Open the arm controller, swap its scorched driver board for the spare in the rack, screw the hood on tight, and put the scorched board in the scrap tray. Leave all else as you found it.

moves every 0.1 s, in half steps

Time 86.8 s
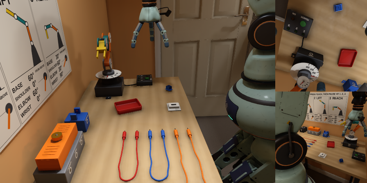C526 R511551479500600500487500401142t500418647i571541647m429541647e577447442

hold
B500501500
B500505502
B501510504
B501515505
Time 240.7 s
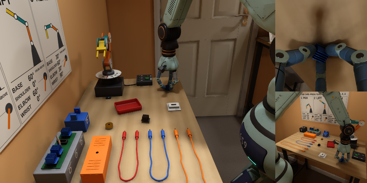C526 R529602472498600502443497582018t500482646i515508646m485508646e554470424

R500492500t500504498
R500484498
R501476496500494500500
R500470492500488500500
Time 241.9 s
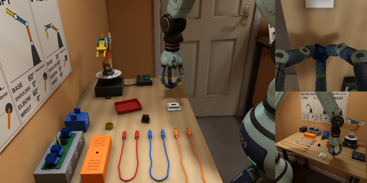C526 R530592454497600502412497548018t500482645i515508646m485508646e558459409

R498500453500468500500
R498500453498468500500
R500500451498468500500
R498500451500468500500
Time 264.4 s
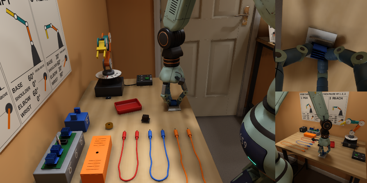C526 R528600433502600496404503528015t500477647i509509642m492508643e552460405

Rt500506498i495494497m501499500
hold
R500502500m502499499
R500504500
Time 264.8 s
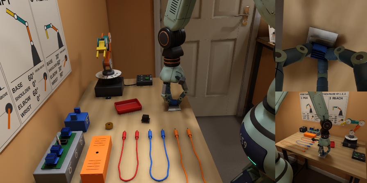C526 R529600433502600496404503528016t500477647i509509643m491508644e552460405

hold
R500504500t501507497i493493495m503498498
Rt501509496i492492494m505497497
R500502500i491491493m506496496
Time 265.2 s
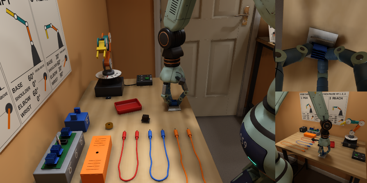C526 R529601433502600496404503528015t500477647i509509643m492508643e552460405

R500500502
R500498500
R500498498t500506498i495494497m501500500
R500500498
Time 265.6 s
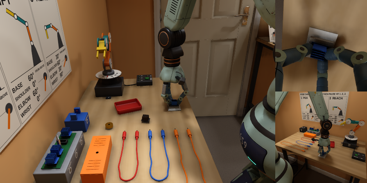C526 R529600433502600496404503528015t500477647i509509642m492508643e552460405

R500502498
Rm502499499
R500504500
R502504500
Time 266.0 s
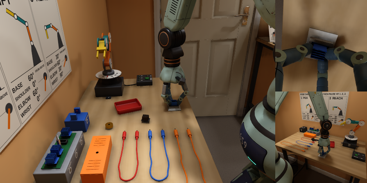C526 R529601432502600496404503528016t500477647i509509643m491508643e552460405

R500502500
Rt501507498i493492495m504497498
Rt501509497i492491494m506497497
Ri491490493m506496496
hold
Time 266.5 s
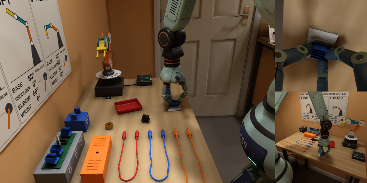C526 R529601432502600496404503528015t500477647i509509642m492508643e552460405

R500500500
R500498500m505497497
R498498498t501508497i493492495m503499499
Rt500506498i495494497m501500500
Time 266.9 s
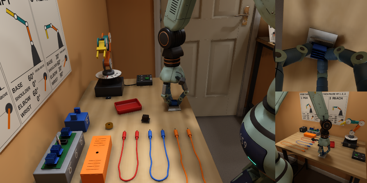C526 R529600432502600496404503528015t500477647i509509642m492508643e552460404

R500500500
R502502500
hold
R500502500
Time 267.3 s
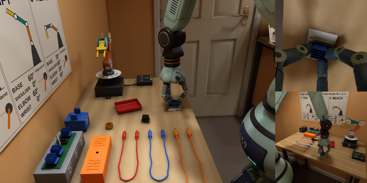C526 R529601432502600496404503528016t500477647i509509643m491508643e552460404

hold
hold
Rt500508497i494492495m503499498
R498498498i492491494m505498497
R496498499t501510496i491490493m506497496
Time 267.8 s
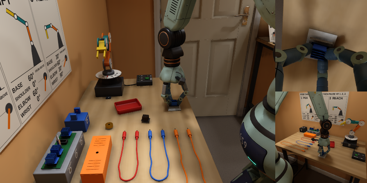C526 R528600432502600496404503528015t500477647i509509642m492508643e552460404

Rt500506498i496493497m501500500
R498496502
R498496502
hold
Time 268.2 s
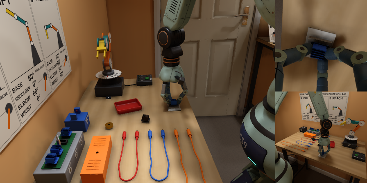C526 R528600432502600496404503528016t500477647i510509643m491508643e552460404

R498502500
hold
R500502500t500508497i494493496m502499499
R500504500i493492495m504498498
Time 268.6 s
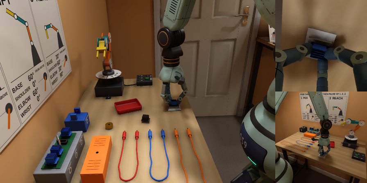C526 R528600432502600496404503528016t500477647i509508643m491508643e552460404

Rt501510496i492492494m505498497
R500502500
R500504500t501509497i493492495m503499499
Rt501507497i495493496m501500499
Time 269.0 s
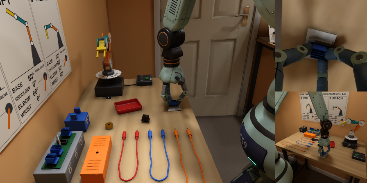C526 R528601432502600496404503528015t500477647i509509642m492508643e552460405

Rt501508497i493492495m503499499
Rt501509496i492491494m505498497
Rt501510496m505497497
R498500500i491491493m505497497
R497498503
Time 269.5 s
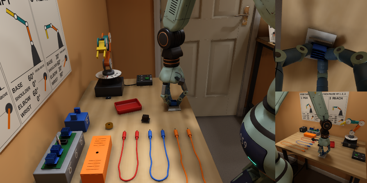C526 R528601432502600496404503528015t500477647i509509642m492508643e552460404

R500498502t501508497i493492495m503499499
R500500500t501509497i492491494m504498498
Rt501508497i493492495m502499499
R500502500t500507498i496494497m501500500
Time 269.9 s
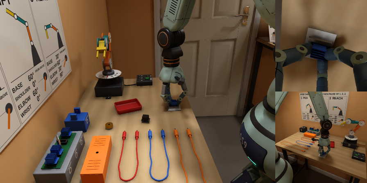C526 R528601432502600496404503528015t500477647i509509642m491508643e552460405

R500504500
Ri495493496m502500499
R498502502t500508497i493492495m504498498
R497500503t501509496i492491494m505497497
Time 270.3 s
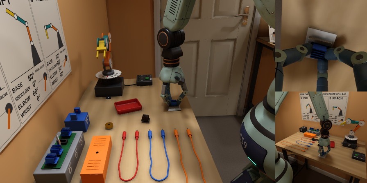C526 R528601432502600496404503528016t500477647i509509642m491508643e552460405

R500500502t501510496
R502500500
Rt501509497i493492495m502499499
R500502500t500507498i496493497m500501500
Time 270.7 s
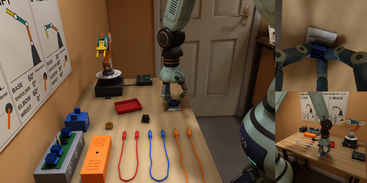C526 R528601433502600496404503528015t500477647i509509642m492508643e552460405

hold
R500504500i495493496m502500499
Rt501509497i493492495m504498498
R500500502t501510496i492491494m505497497
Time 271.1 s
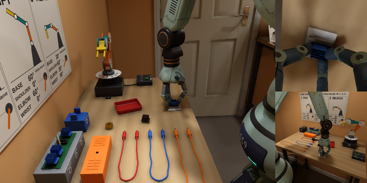C526 R528601433502600496404503528016t500477647i509509643m491508643e552460405

R501500504m505497497
R502498502
R502496500t501509497m503498499
Rt501510496i491490493m504498498
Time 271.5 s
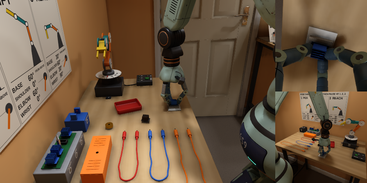C526 R528600433502600496404503528015t500477647i509509642m492508643e552460405

R500500500t500507497i496493496m500500501
R500502500i496493497
R500504500m500500499
R500504500m501499499
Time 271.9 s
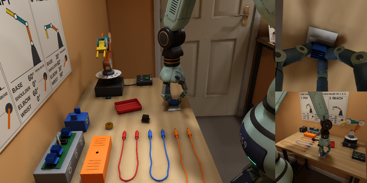C526 R529600433502600496404503528016t500477647i509509642m491508644e552460405

hold
R502502502i494492496m502499499
Rt501508497i493491494m504498498
R500504500t501509497i492490494m505497498
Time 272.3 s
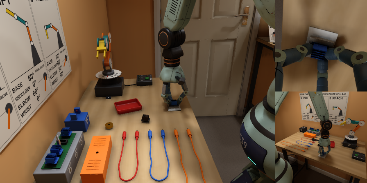C526 R529601433502600496404503528015t500477647i509509643m492508643e552460405

R500502500i491490493m505497497
hold
Rt501510496
R502500500
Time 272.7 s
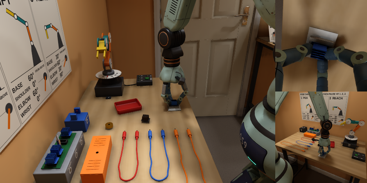C526 R529601433502600496404503528015t500477647i509509642m492507643e552460405

R502498498
Rt501508497i494492495m501500499
R500500500t500506498i496493497m499501501
R500502500
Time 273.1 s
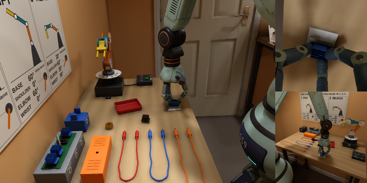C526 R529600433502600496404503528015t500477647i509509642m492508643e552460405

R500504500m501500500
hold
Rt500507498i495492496m503499499
R502502498t500508497i493491495m504498498
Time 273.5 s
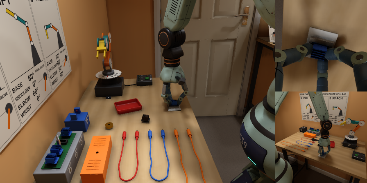C526 R529601433502600496404503528016t500477647i509509642m491508643e552460405

R503498497t501509497i492490494m505497497
R500500498t501509496i492489493m505497497
R498502502
Rt501508497i494491495m502499499
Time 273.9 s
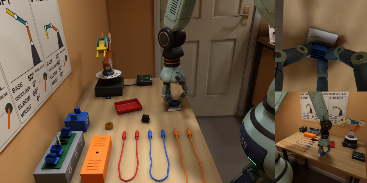C526 R529601432502600496404503528015t500477647i509509642m492508643e552460405

R500502502t500506498i496493497m500501500
R500504500
Rt500507497i495492496m502500499
R500502498t500508497i494491495m504498498
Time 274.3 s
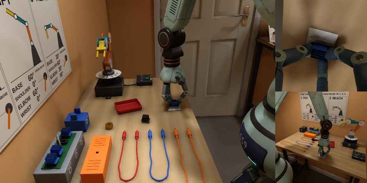C526 R529601433502600496404503528016t500477647i509509642m491508643e552460405

R498500498t500509497i492490494m505497497
Rm505497497
hold
R500502500t500507498i496493497m500501500
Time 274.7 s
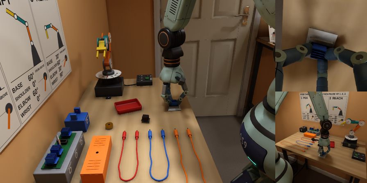C526 R529601432502600496404503528015t500477647i509509642m492507643e552460405

hold
Ri495492496m501500499
R498500498t500508497i494491495m504499499
R497500497t500509497i492490494m505498498
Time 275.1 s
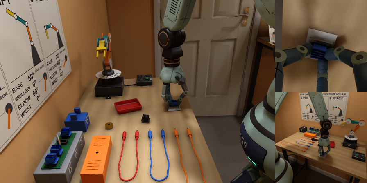C526 R528601432502600496404503528015t500477647i509509642m491508643e552460404

Rt500510496m505497497
R498496500
R500498502
Rt500507498i496493497m500501501
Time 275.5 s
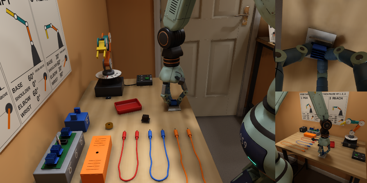C526 R528600432502600496404503528015t500477647i509509642m492507643e552460404

R500502500
R500504500m500501500
Rm501500499
R498504500t500507497i495492496m502499499
